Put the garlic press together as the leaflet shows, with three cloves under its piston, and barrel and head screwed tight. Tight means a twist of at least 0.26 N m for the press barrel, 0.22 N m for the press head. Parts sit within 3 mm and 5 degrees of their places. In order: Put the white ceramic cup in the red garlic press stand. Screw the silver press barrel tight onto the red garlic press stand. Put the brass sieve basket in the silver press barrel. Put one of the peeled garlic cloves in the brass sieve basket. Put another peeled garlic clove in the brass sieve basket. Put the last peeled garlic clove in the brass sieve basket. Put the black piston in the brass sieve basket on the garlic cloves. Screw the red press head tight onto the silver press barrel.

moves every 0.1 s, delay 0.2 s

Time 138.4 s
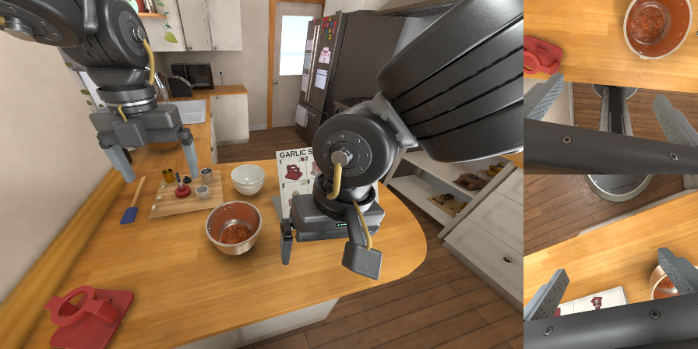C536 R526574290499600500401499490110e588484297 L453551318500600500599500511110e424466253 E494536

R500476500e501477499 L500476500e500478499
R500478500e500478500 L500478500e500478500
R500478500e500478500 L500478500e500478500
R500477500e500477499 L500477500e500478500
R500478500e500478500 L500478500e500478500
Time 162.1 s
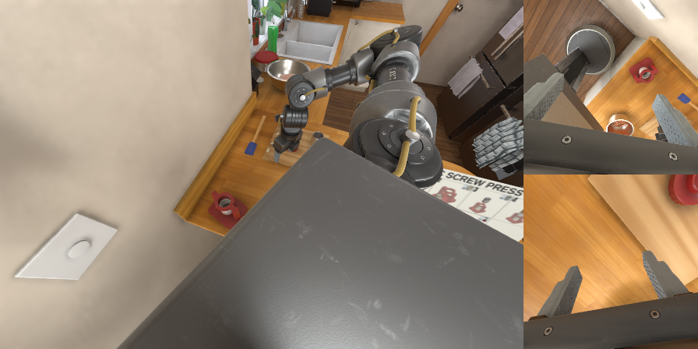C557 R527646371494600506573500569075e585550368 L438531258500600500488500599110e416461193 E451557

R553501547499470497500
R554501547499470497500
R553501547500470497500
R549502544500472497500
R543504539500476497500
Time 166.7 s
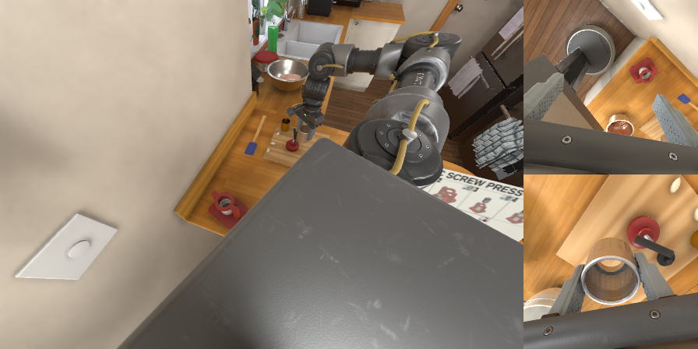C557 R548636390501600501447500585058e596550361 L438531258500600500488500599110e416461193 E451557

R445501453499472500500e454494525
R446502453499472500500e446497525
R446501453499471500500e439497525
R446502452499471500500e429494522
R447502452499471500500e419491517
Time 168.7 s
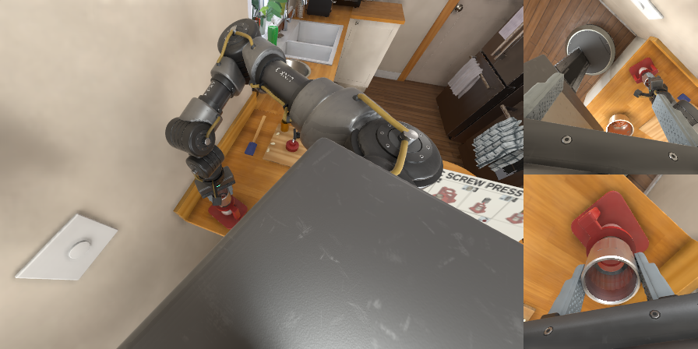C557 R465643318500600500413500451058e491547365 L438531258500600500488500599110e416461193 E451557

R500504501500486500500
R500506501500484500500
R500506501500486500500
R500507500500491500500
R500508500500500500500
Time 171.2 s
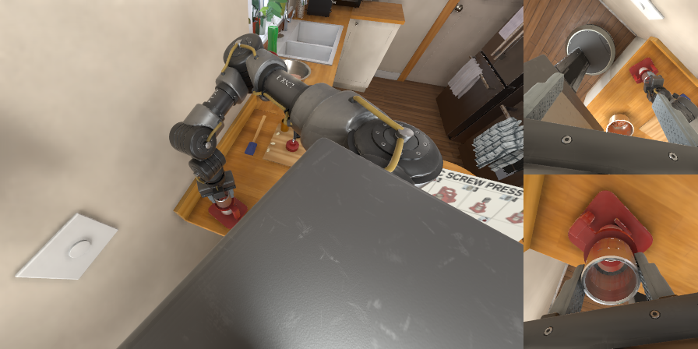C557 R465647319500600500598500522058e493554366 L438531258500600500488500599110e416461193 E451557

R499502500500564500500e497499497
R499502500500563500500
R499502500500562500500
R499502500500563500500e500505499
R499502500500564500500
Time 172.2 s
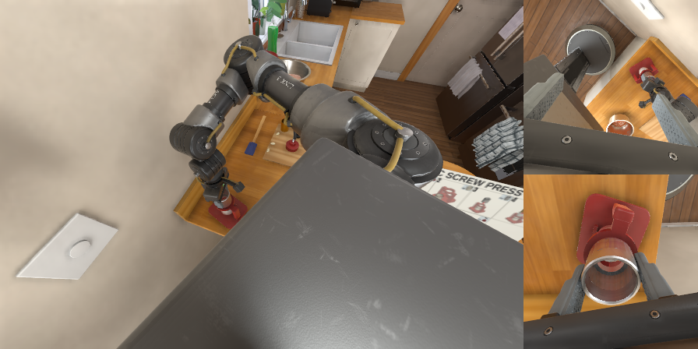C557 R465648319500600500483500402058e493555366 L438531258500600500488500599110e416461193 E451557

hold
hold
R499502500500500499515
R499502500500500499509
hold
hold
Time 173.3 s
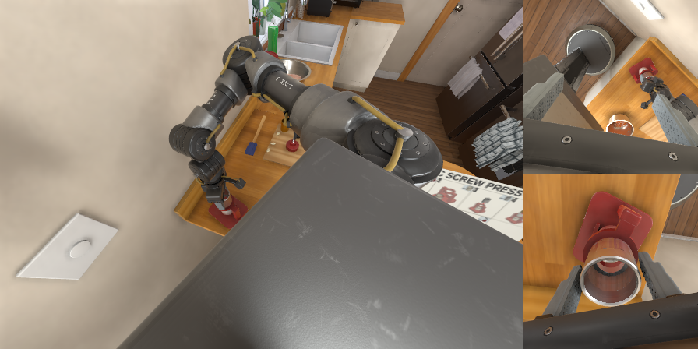C557 R465648319501600500501500400067e493555366 L438531258500600500488500599110e416461193 E451557

R500500500499443500500
R500500500499442500500
R500499500500442500500
R500499500500442500500e497495498
R500500500500442500500
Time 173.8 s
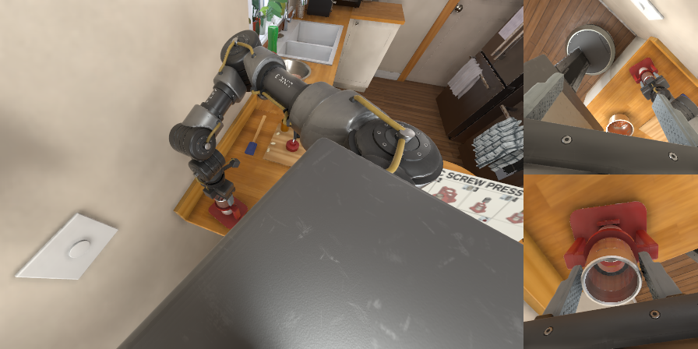C557 R465648319500600500585500447067e492552366 L438531258500600500488500599110e417461193 E451557

R500500500500442500500
R500500499499442500500e499496499
R500499500499442500500
R500500500500442500500
R500500500500442500500
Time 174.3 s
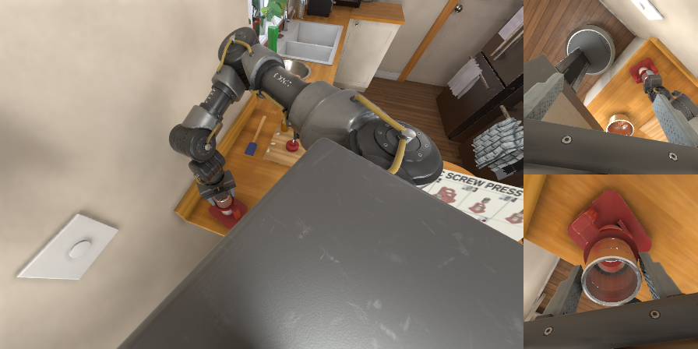C557 R465648319500600500585500553067e491551365 L438531258500600500488500599110e416461193 E451557

R500500500500442500500e496494499
R500500500499442500500
R500500500499442500500
R500499500500443500500
R500499500500442500500e498495499
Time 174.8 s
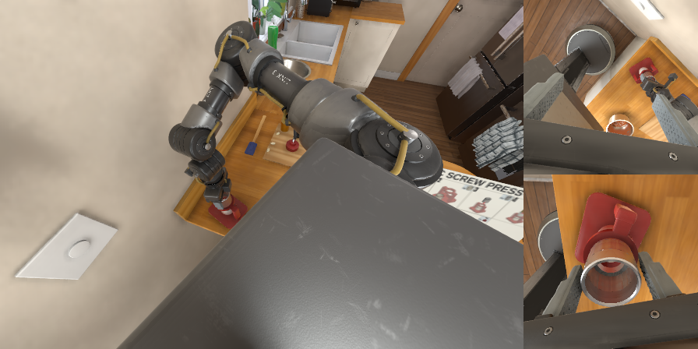C557 R465648319500600500500500600067e490548364 L438531258500600500488500599110e416461193 E451557

R500500500500454500483
R500500500500476500500
hold
hold
hold
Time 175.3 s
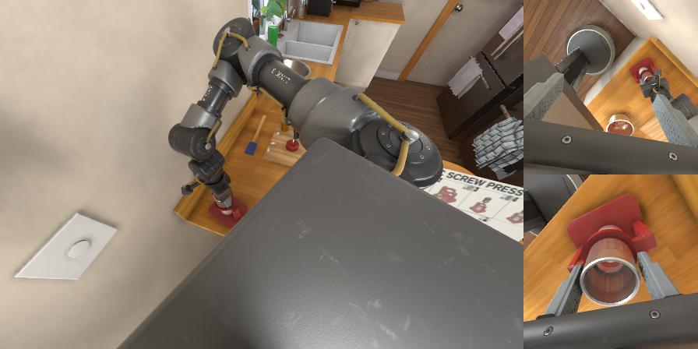C557 R465648319500600500434500575057e489546364 L438530258500600500488500599110e417461193 E451557

R500500500500500500500
R500500500500512500500
R500500500500533500490
R500500500500550500500e501503501
R500501500500557500500
R500501500500558500500
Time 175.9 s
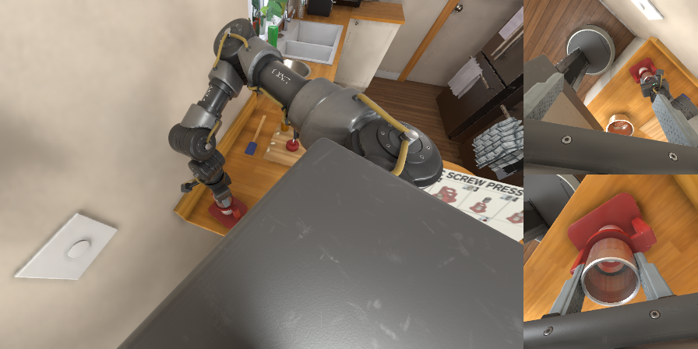C557 R465648319500600500449500586057e489547364 L438530258500600500488500599110e417461193 E451557

R500501500500558500500e502504501
R500501500501558500500
R500501500501557500500
R500501500501557500500e500504500
R500501499501557500500
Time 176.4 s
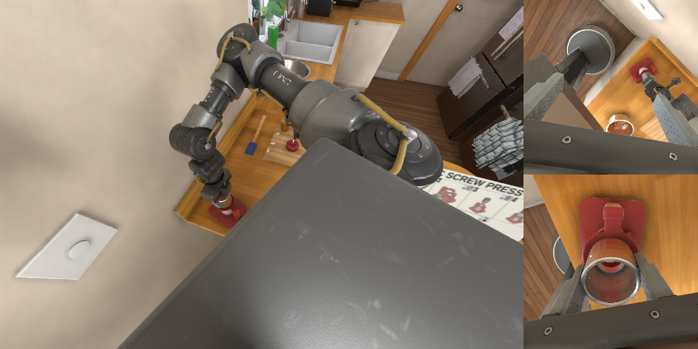C557 R465648319500600500546500589057e491549365 L438531258500600500488500599110e416461193 E451557

R500501499501558500500
R500501499501558500500e499505499
R500501499501557500500
R499502499501557499500
R499502499501558499500e498504499
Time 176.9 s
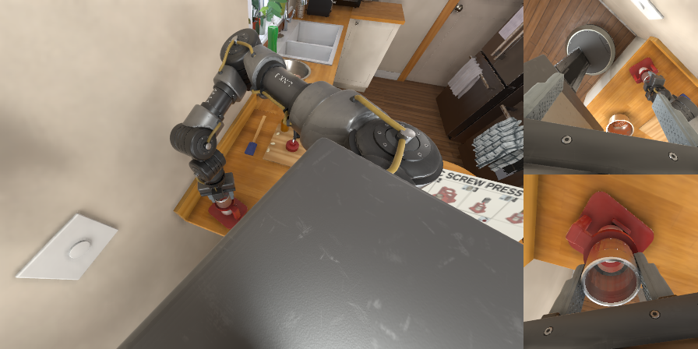C557 R465648319500600500598500519057e492551365 L438531258500600500488500599110e416461193 E451557

R499502499500558500500
R499502499500558500500
R499502499500557500500e500503500
R499502499500554500500
R499502499500548500500
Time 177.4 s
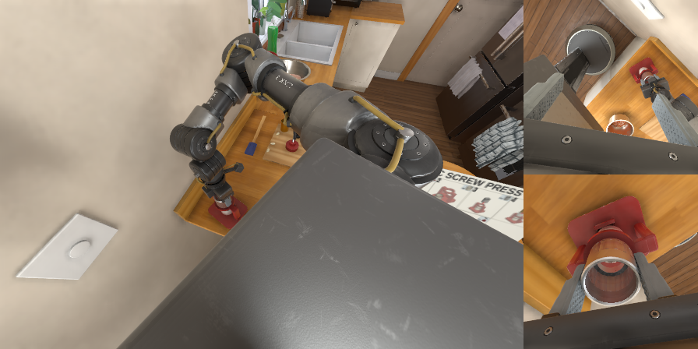C557 R465649319500600500561500421057e492554366 L438531258500600500488500599110e416461193 E451557

R499502500500535500500
R499502500500519500500
hold
hold
hold
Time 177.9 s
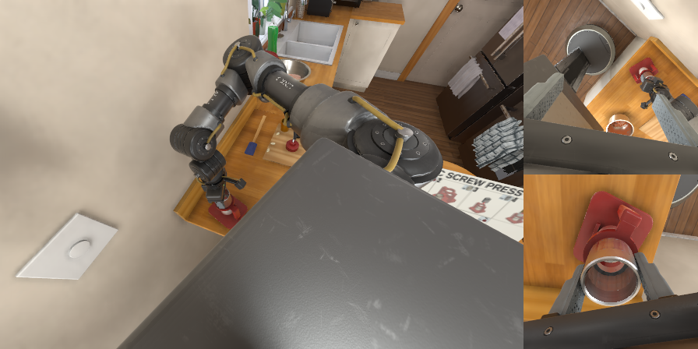C557 R465648319500600500499500400057e493555366 L438531258500600500488500599110e416461193 E451557

R499502500500502500514
R499502500500502500510
hold
R500501500
R500494500
R501484500e498483499
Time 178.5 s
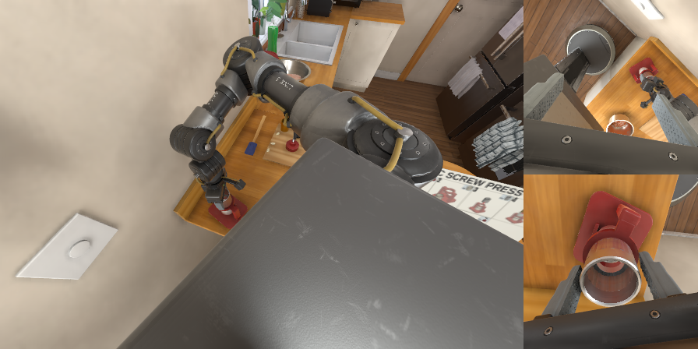C557 R465649319500600500497500400067e493555366 L438531258500600500488500599110e416461193 E451557

R501469501e497462499
R502456502500499500500e502451500
R508457515500496500500e520457508
R520472536500490499500
R530490553500485499503
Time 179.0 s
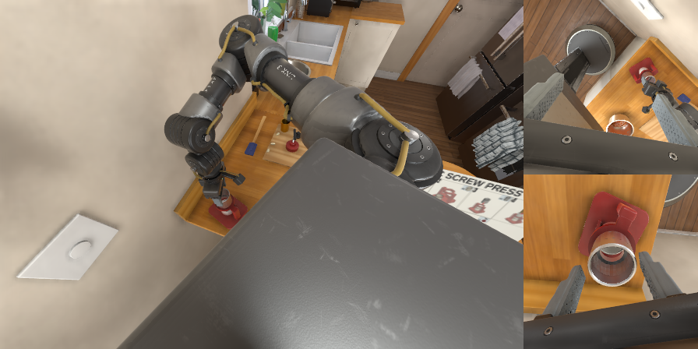C557 R465638319500600500497500400067e492543366 L438531258500600500488500599110e416461193 E451557

R536504560499483500500
R535511561499483500500
R534512560500484500496e563508512
R533511558501483500500e558505507
R532510557501483500500e555504504
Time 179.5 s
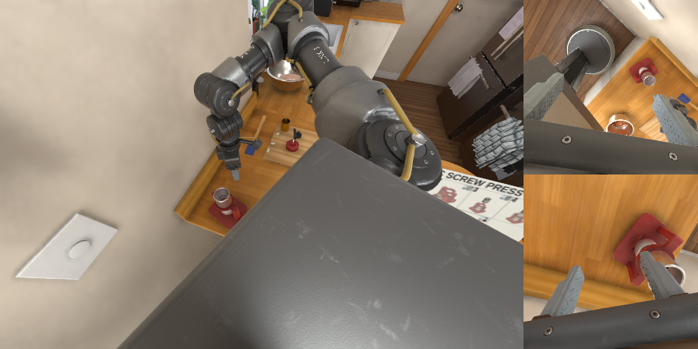C557 R478633343500600499521499402070e522538376 L438531258500600500488500599110e416461193 E451557

R532511557501483500500e547506501
R533512559500483500500e541508498
R535513560500483500500e535506497
R534512560501483500500
R532511559501483500500
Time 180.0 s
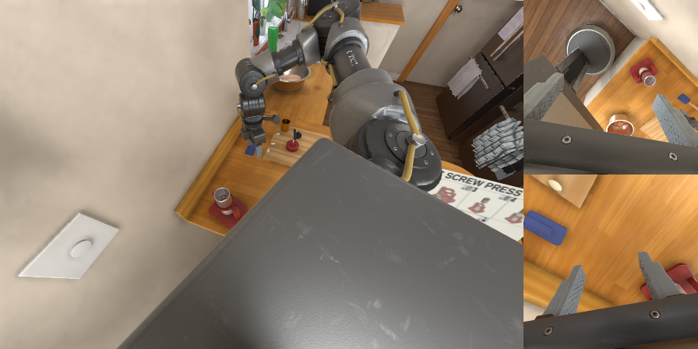C557 R495639373500600499548499412066e549541379 L438531258500600500488500599110e416461193 E451557

R532511558501483500500e515512498
R532511558501483500500
R533511559501483500500
R532511560501483500500
R532512560501483500500e482517502
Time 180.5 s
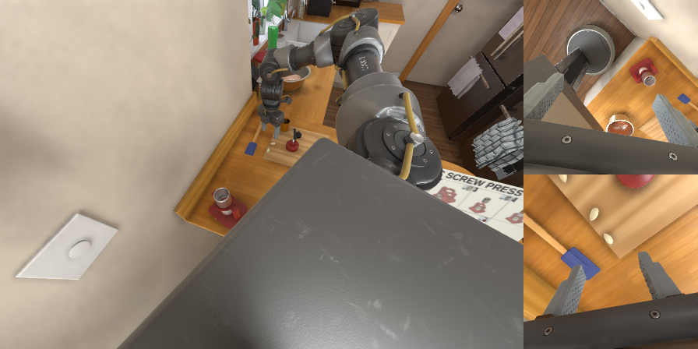C557 R512645403500600499571500430066e559546377 L438531258500600500488500599110e416461193 E451557

R530512557500483500500e470523503
R528512551500485500500e458527504
R522508543501487500500e453529500
R515506532501491500500e455532496
R507504520501494500500e467528496
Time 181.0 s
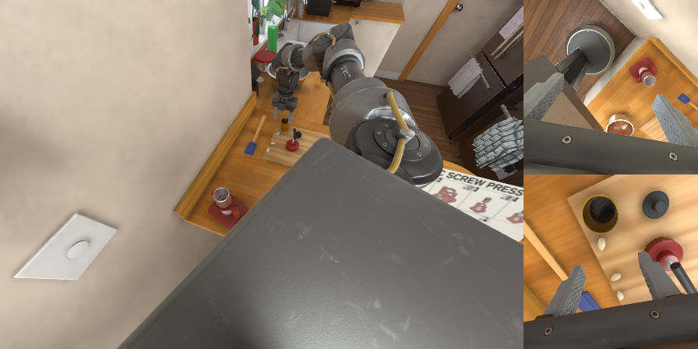C557 R529650432500600499588499453066e547554378 L438530258500600500488500599110e416461193 E451557

R501501509e483516497
R499500503
R499500500
hold
hold
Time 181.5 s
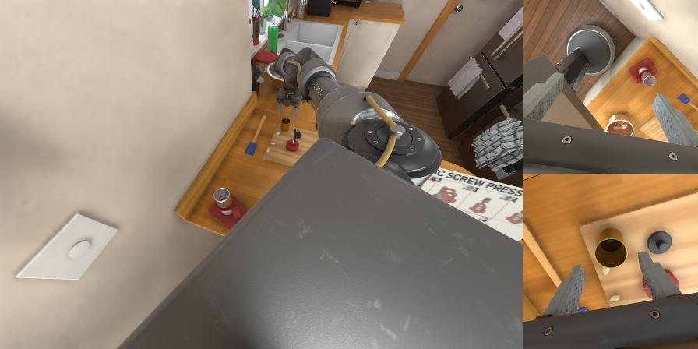C557 R534652441500600500592500462066e534565377 L438531258500600500488500599110e416461193 E451557

hold
hold
R499500500
hold
hold
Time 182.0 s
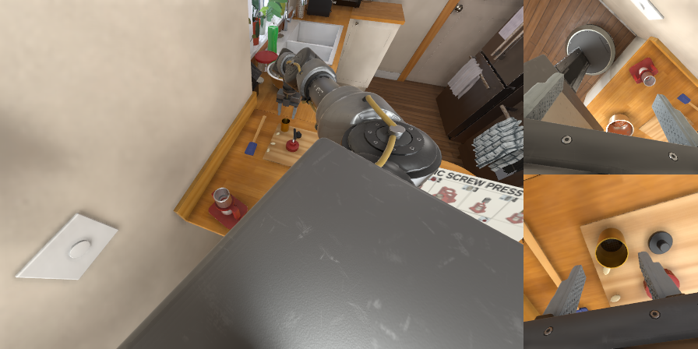C557 R534652441500600500592500462066e533565377 L438531258500600500488500599110e416461193 E451557

hold
R501510499500499499500
R502521499
R502527499
R501524500
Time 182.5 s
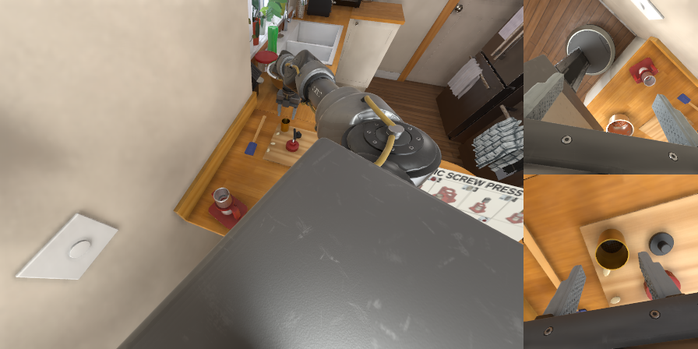C557 R534655441501600500593499462066e533566377 L438531258500600500488500599110e416461193 E451557

R500515500
hold
hold
hold
hold
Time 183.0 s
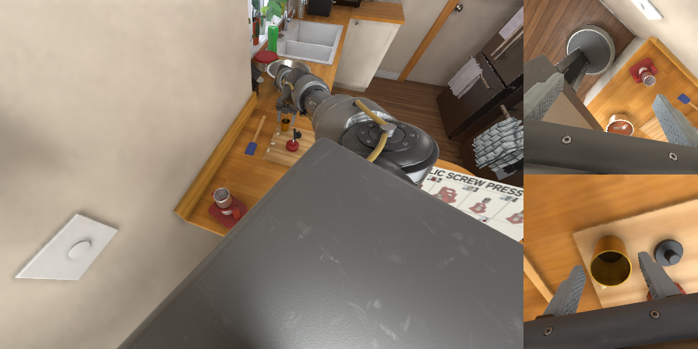C557 R534663441501600500593499463066e531575374 L438531258500600500488500599110e416461193 E451557

hold
R501500500
hold
hold
hold
R500499500501500500478
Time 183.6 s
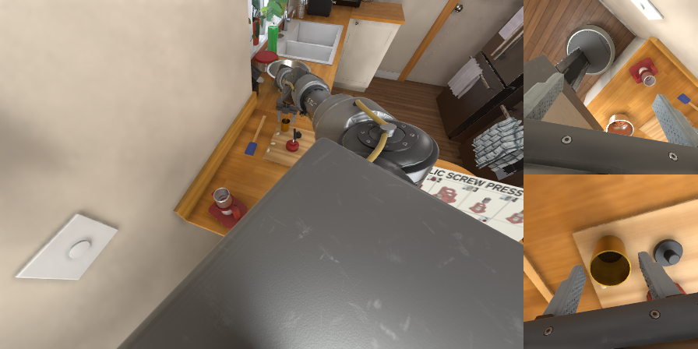C557 R534663441501600500593499462066e531575374 L438531258500600500488500599110e416461193 E451557

hold
R500500500500500500500
hold
R500495499
R500485499500500500496
R497479493500499500500e515467508
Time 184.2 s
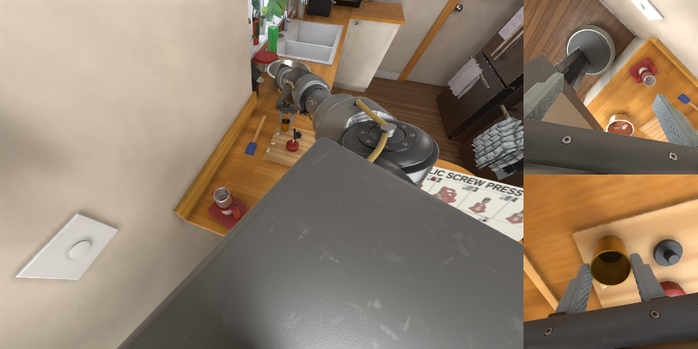C557 R534662441501600500593500462048e532575375 L438531258500600500488500599110e416461193 E451557

R491479481500495500500
R485480472499492500500
R481479465499490500500
R477482458499488500500e542477498
R473483453500486500500
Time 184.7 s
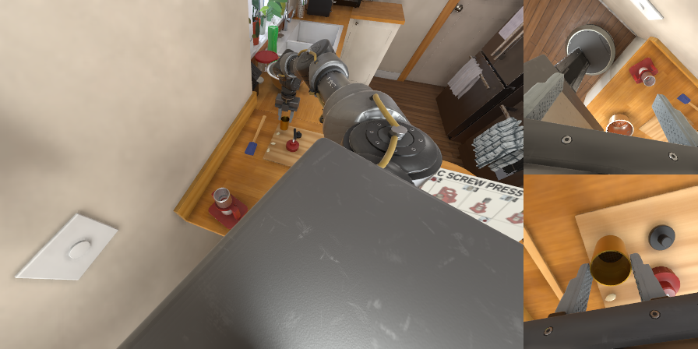C557 R531654435501600501595500467047e543559378 L438531258500600500488500599110e416461193 E451557

R470483448499485500500
R468483444499485500500
R467483442499485501500
R467482441499484501500
R469482441498484500500
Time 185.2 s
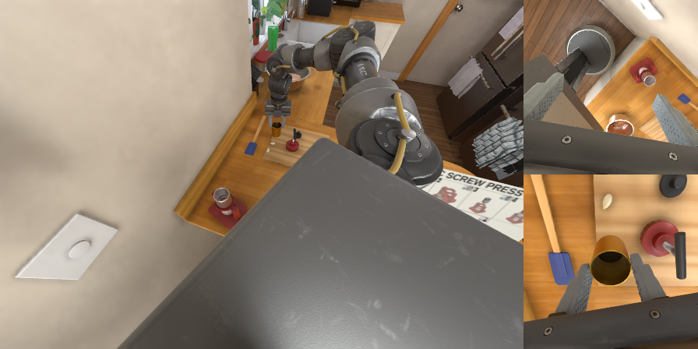C557 R518645412501600501600499491047e560550377 L438531258500600500488500599110e416461193 E451557

R468483442498484499500e484491503
R467484442499484499500e478486505
R467484441499484500500e470481504
R468483441498484500500e463477503
R468483441498485499500
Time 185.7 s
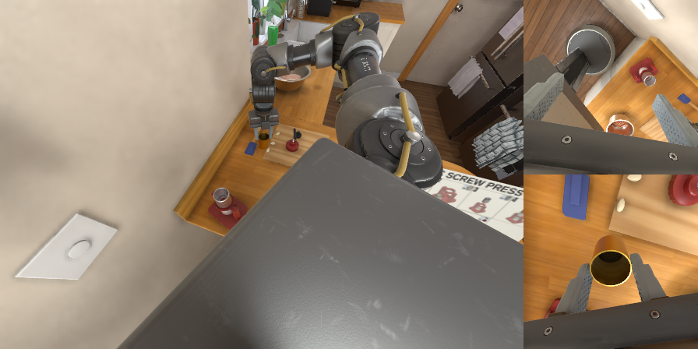C557 R501636383500600502598500519047e556545377 L438531258500600500488500599110e416461193 E451557

R468483440499484499500e449477500
R468483441499484499500e444476496
R468483442499484499500e440478492
R468483441498484499500e439480488
R468483441499484500500
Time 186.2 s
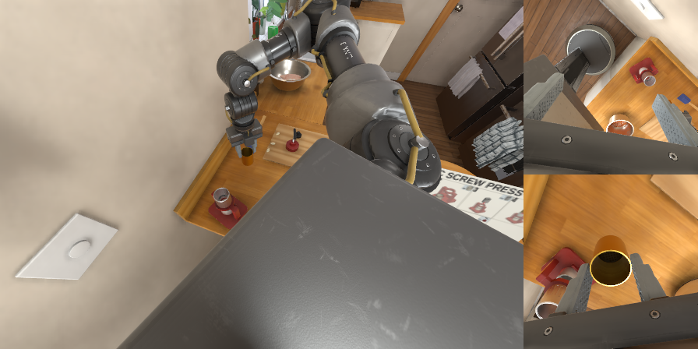C557 R485627354500600502589499545047e535534378 L438531258500600500488500599110e416461193 E451557

R469485442499485500500
R472492447499486499500
R476501456499488499500
R485512472499492500500
R493516487
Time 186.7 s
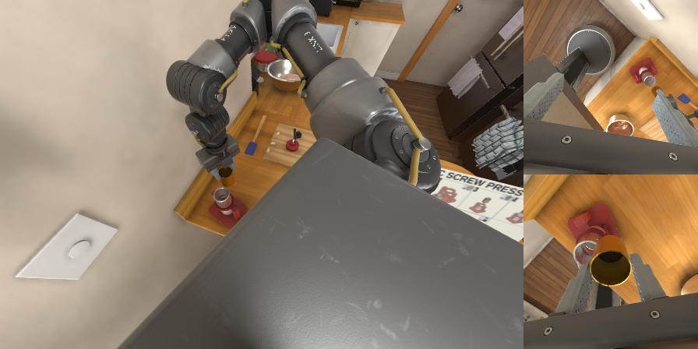C557 R469619326500600501574499568047e504526369 L438531258500600500488500599110e416461193 E451557

R499511498
R501504501500500500500
hold
hold
hold
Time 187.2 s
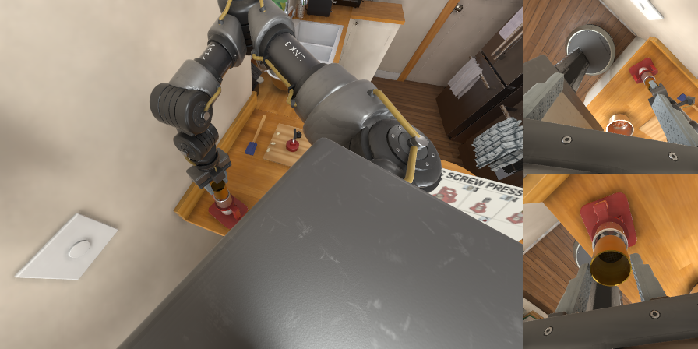C557 R465624318500600500569500573047e494530365 L438531258500600500488500599110e416461193 E451557

hold
R499505501
R498511502500500501500
R498517501
R499520500
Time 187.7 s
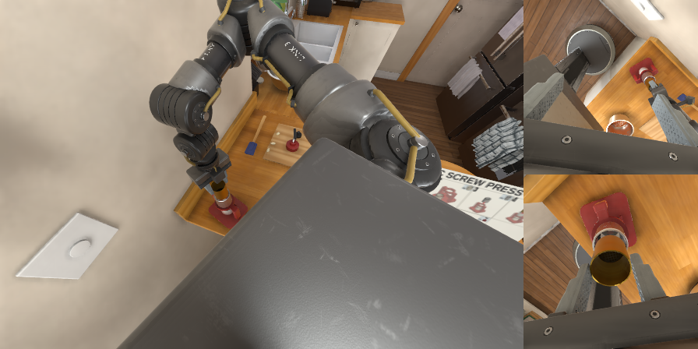C557 R465625319501600500569499573047e494531365 L438531258500600500488500599110e416461193 E451557

R500523499e496518501
R500524499e495518499
R500521500
R500515500
R500507500
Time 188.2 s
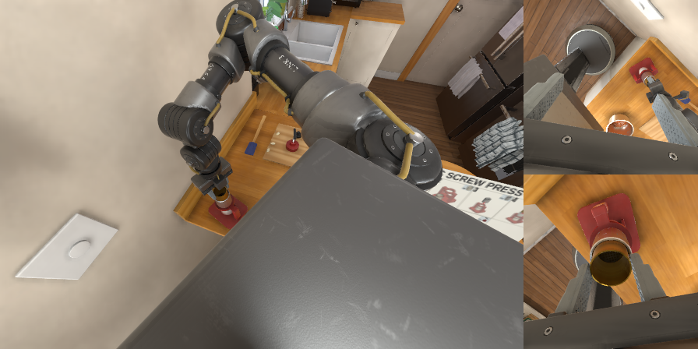C557 R465634319500600500569500573047e492539365 L438531258500600500488500599110e416461193 E451557

hold
hold
R500501499500500500514
R500501499500500500509
hold
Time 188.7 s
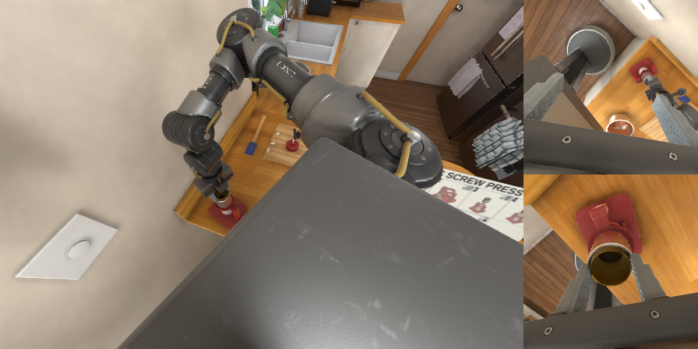C557 R465639319500600500569500573047e491543365 L438531258500600500488500599110e416461193 E451557

hold
hold
hold
R500495500
R500485500
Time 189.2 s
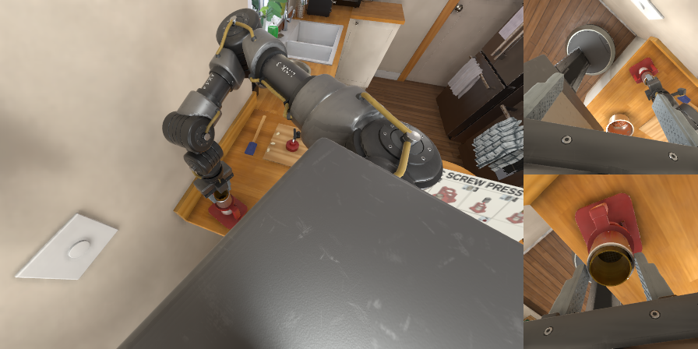C557 R465639319500600500569500573057e491543365 L438531258500600500488500599110e416461193 E451557

R503477506500499500500
R509474516500496500500
R517484529500494500475
R523500540499491500500
R526514546499490499500e549509520
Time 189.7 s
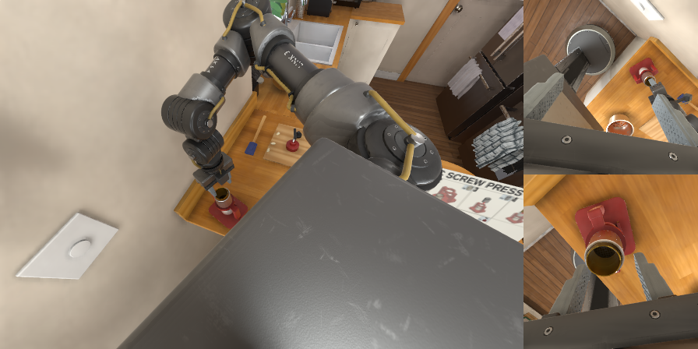C557 R466632322500600500567500574056e496537367 L438531258500600500488500599110e417461193 E451557

R526519548500489499500e550512518
R525520548501489500500e550512515
R525519546500490500500e548511511
R525518545500490500500
R526518545500489500500
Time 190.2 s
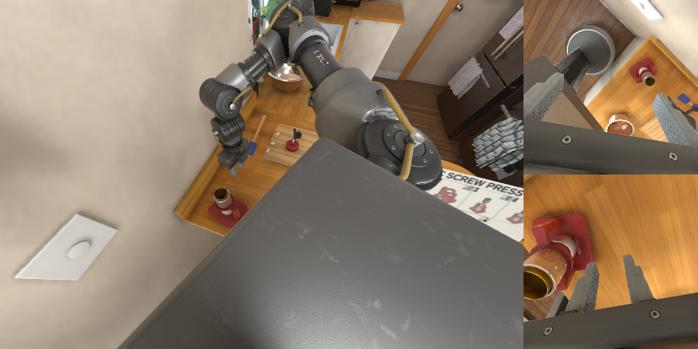C557 R479638346500600500552500586031e520540376 L438531258500600500488500599110e416461193 E451557

R526519546501489501500
R526520547501489500500
R525519546500489500500
R525519546500489500500
R525519545500490501500e525514498
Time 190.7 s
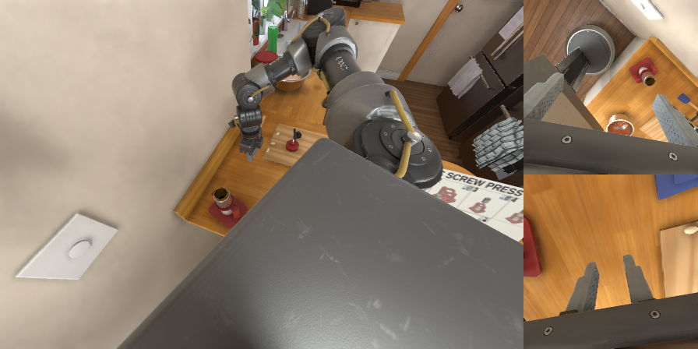C557 R491647367500600500537500593031e541546379 L438531258500600500488500599110e416461193 E451557

R525518546501490501500
R526518546501489500500
R525519546501489500500
R524519545500490500500
R523518543500490500500
